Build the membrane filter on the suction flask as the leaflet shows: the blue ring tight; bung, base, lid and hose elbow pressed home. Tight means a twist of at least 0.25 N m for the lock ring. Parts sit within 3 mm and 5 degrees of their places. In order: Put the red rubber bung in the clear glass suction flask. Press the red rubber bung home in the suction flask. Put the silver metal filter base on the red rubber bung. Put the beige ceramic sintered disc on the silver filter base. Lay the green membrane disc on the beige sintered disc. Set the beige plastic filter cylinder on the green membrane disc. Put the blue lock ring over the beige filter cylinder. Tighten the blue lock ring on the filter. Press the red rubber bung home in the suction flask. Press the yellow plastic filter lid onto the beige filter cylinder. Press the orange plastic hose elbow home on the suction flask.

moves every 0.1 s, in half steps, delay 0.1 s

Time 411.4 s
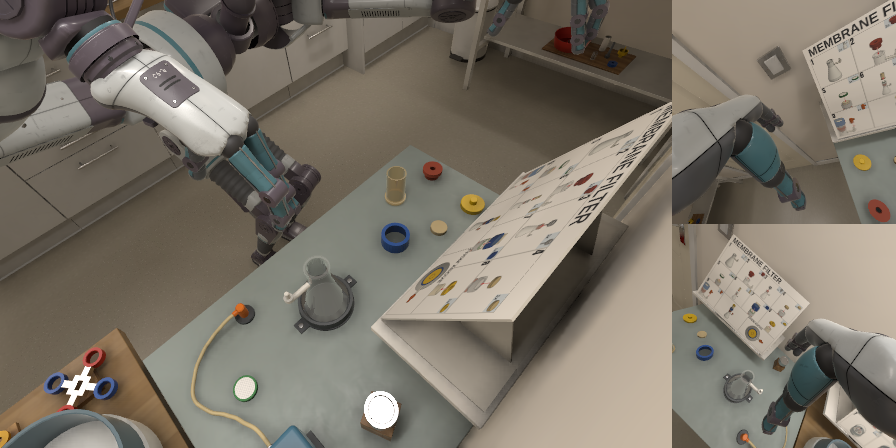C553 R465582330500600500587500450119t521487652i530630654m506630655e339577341 L582591419500600500414500550119t521514652i530370654m506370654e567613517

hold
R500502500
Re498498499 L500502500e499498502
Re498496499 Le497496505
Re497494496 L500502500e498494508
R500502500e497494496 Le497492510
Re496492495 Le496490512
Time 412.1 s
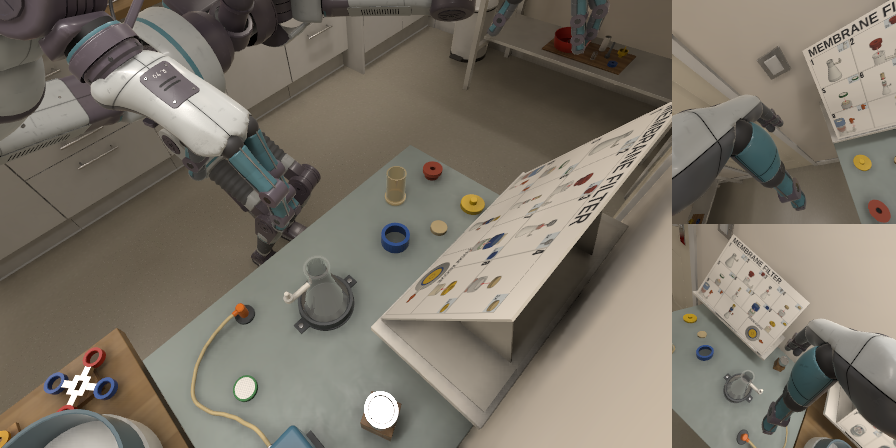C553 R465582330500600500587500450119t521487652i530630654m506630655e338576341 L582591419500600500414500550119t521514652i530370654m506370654e567612518

Re496490495 Le495488513
R500502500e496492495 Le492488514
Re497492494 Le494486515
Re497492494 Le494486515
Re497492494 Le494484515
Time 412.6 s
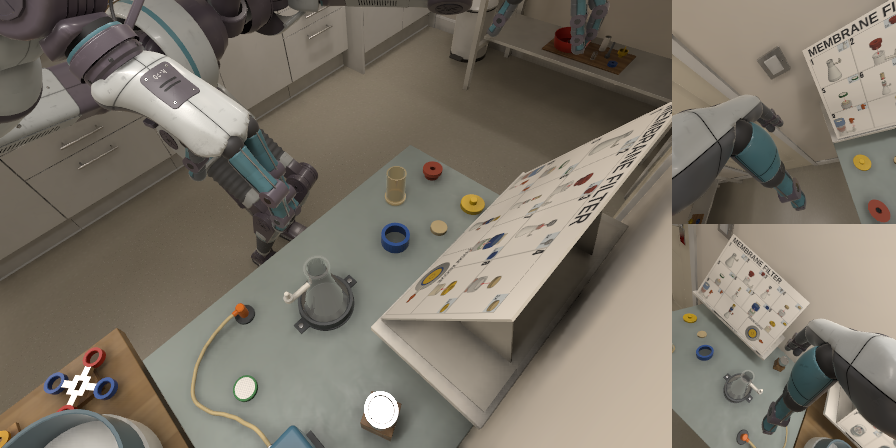C553 R465582329500600500587500450119t521487652i530630654m506630655e337574340 L582591419500600500414500550119t521514652i530370654m506370654e565609520

Re497492494 Le492484514
Re498494495 Le491482516
Re498494495 Le493480517
R500500500e498496495 Le493480517
Re500498496 L500500500e493484512
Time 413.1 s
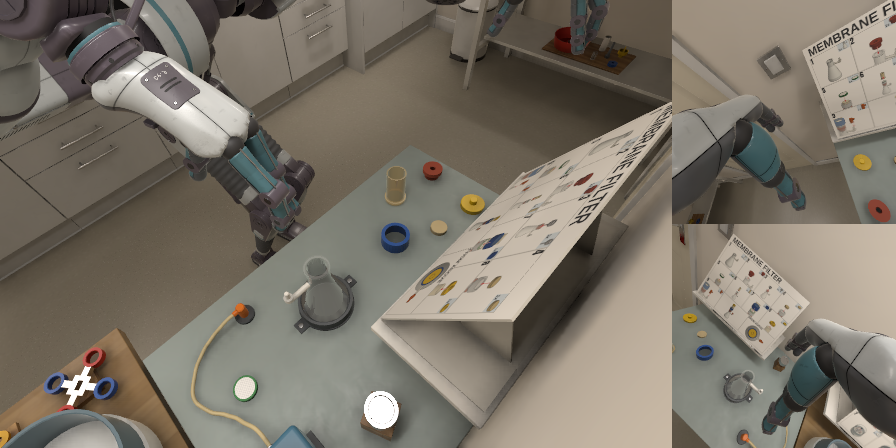C553 R465583329500600500586500450119t521487652i530630654m506630655e336573338 L582591419500600500414500550119t521514652i530370654m506370654e564605524

R500498500e499498497 Le494486511
Re501498498 L500500500e496490507
L500498500
Re500498500 L500496500e499494502
hold
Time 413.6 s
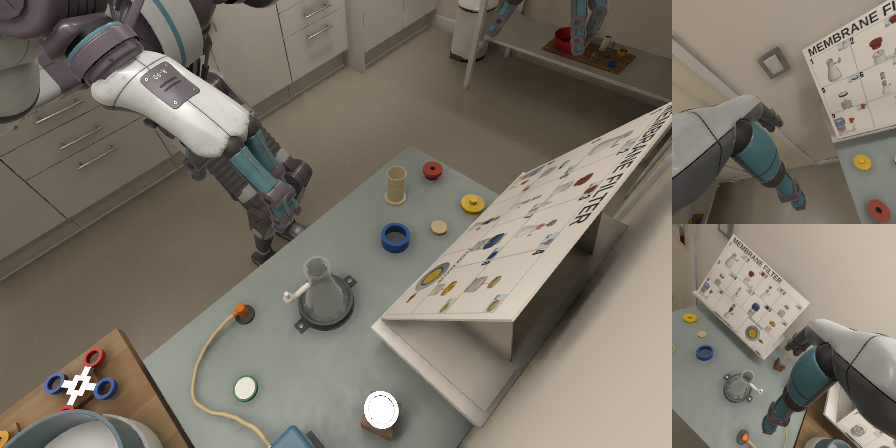C553 R465583329500600500587500450119t521487652i530630654m506630655e336573338 L582591419500600500414500550119t521514652i530370654m506370654e562602527

hold
hold
hold
R499506493500498500500t500501501i500499501m500498500 L492508498500502500500t500499500i500501500m500502500e502492513
R498518483500496500500t500505501i500495501m500495500 L481520497500506500500t500495501i500505501m500505500e503486524
R496536466500494500500t500508501i500492501m500492500 L467536498500510500500t500492501i500508501m500508500
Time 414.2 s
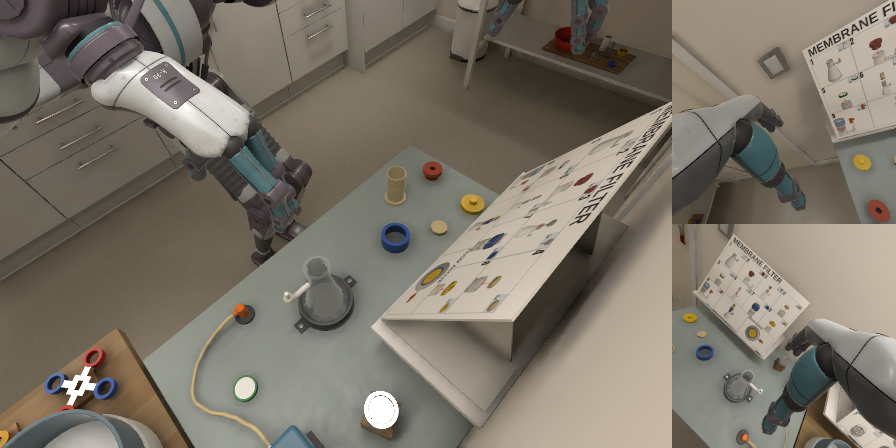C553 R465583329500600500587500451119t521488652i530628654m506629654e337576337 L581592418500600500414500551119t521512652i530372654m506371654e563600529

R493548453500490500500t500509501i500492500m500490500 L456546497500512500500t500490501i500509501m500510500
R495562443500488500500t500510500i500496498m500490500 L447562492500514500500t500490500i500510500m500511500
R496566436500486500500t500510500i500497498m500489500e518594501 L445566488500516500500t500490500i500510500m500511500e494540515
R492568434499486502500t500510500i500496499m500489500 L441570491499518502500t500490500i500510500m500510500
R489566437499486502500t500510500i500493500m500489500 L440570497499518502500t500490500i500510500m500510500
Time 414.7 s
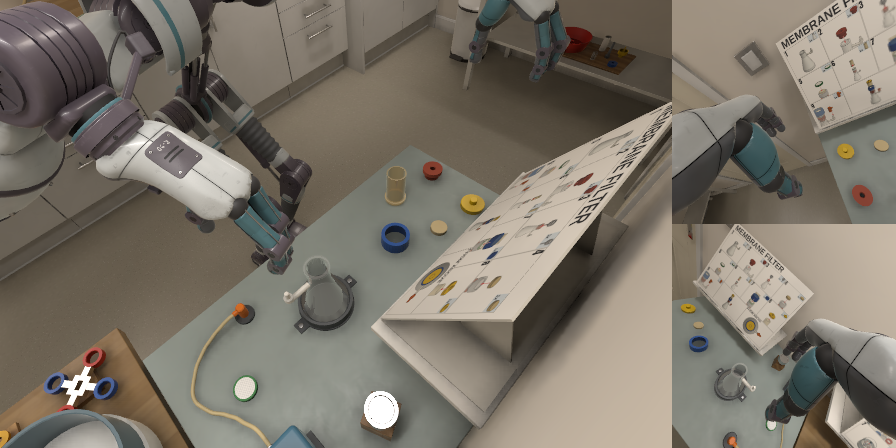C553 R464597316501600501591500459091t522503653i530616655m506613654e342601336 L569606417501600500421501561089t522497653i530388655m506388654e561608533

R490568438497488501500t500505500i500490500m500495500 L437570498499518502500t500495500i500503500m500505500
R496570436497488501500t500504500i500495500m500496500 L438570494500518500500t500496500i500503500m500505500
R497572435499486502500t500503500i500496500 L439576492502520501500t500499500i500501500m500501500
R496570432500486500500t500501500i500499500m500499500 L443582492501520503500t500490500i500507500m500503500e486544517
R493568433500486500500t500509500i500493500m500496500 L454586493499518502500t500498500i500501500m500501500
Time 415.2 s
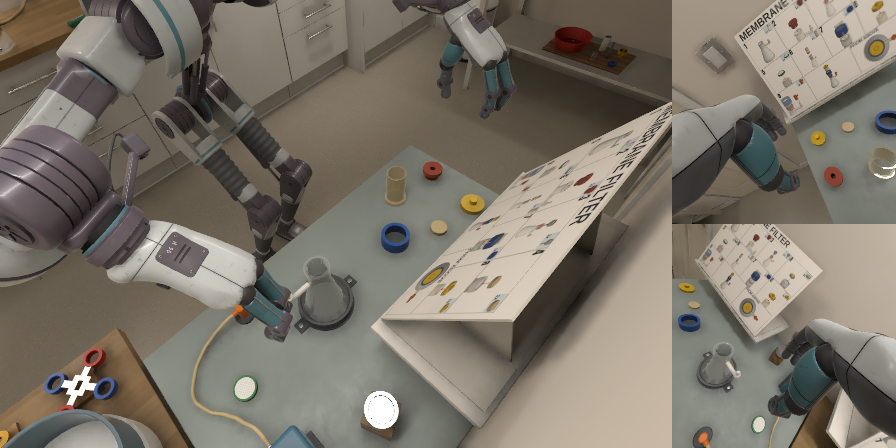C553 R462612301500600500595500469073t522511653i530606655m506604654e343612338 L555622416501600500430501572073t522489653i530395655m506396654e559618536

R492564434498488499500t500501500i500498500m500499500 L464586494499516502500t500495500i500503500m500503500
R491558441497488501500t500505500i500497500m500498500 L472584496499516502500t500503500i500499500m499500500
R493550446498490499500t500497500i500501500m500501500 L480572496500514500500m500499500e476552514
R495538459498492499500 L485556499500512500500m500499500
R497526471500494500500 L489538499500508500500
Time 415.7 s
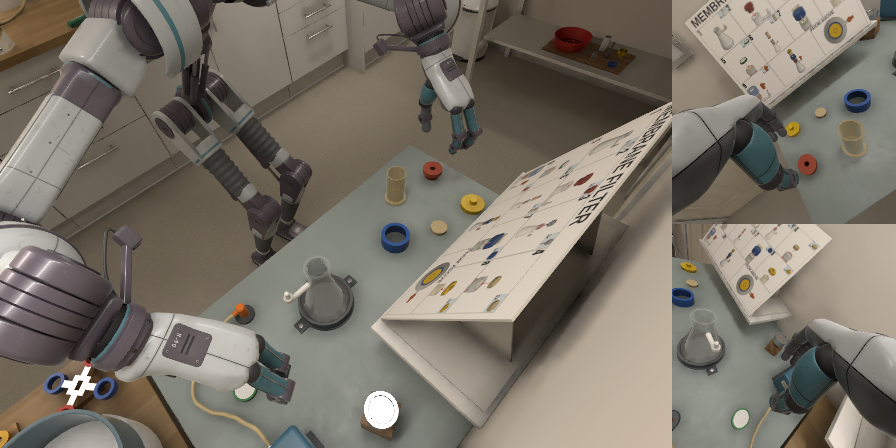C553 R460629285500600500598500481067t522515653i530602655m506602655e345618339 L546644414500600500442500582069t522486653i530398655m506397654e553632541

R499516488 L496520500
R500504496
L500500500
hold
hold
L500506500
